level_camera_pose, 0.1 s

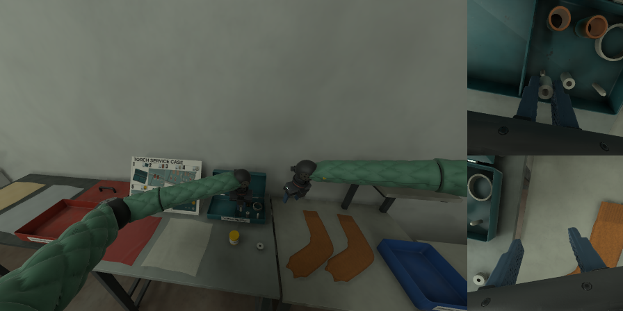R 286 576 572, -7 98 20, 95 1 30, 59. L 37 647 581, 1 100 8, 99 0 -13, 17. Camera 717, 0 49 87, 100 0 0
R571644393493598520595501530059 L509662395501600508599500487017

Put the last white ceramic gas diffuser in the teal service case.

L509662395501600508599500487000
